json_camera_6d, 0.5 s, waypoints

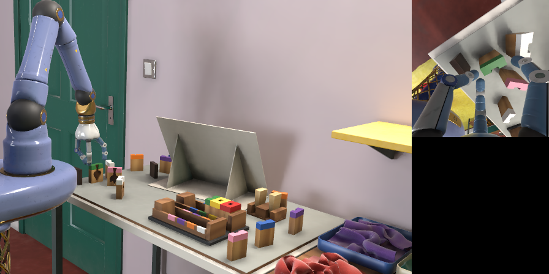R -441 90 1798, -1 97 25, 98 7 -21, 46, tips 0 -12 147, 59 35 146, -10 6 147. Base. Camera 574, 6 -98 -20
{"arm": {"position": [-0.441, 0.090, 1.798], "rotation": [0.220, -0.244, 0.944, 0.975, 0.066, -0.210], "gripper": 0.046, "thumb": [0.000, -0.012, 0.147], "index": [0.059, 0.035, 0.146], "middle": [-0.010, 0.006, 0.147]}, "base": [0.000, 0.000, 0.000]}

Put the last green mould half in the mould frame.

{"arm": {"position": [-0.444, 0.110, 1.804], "rotation": [0.220, -0.246, 0.944, 0.975, 0.066, -0.210], "gripper": 0.046, "thumb": [0.000, -0.012, 0.147], "index": [0.059, 0.035, 0.146], "middle": [-0.010, 0.006, 0.147]}, "base": [0.000, 0.000, 0.000]}
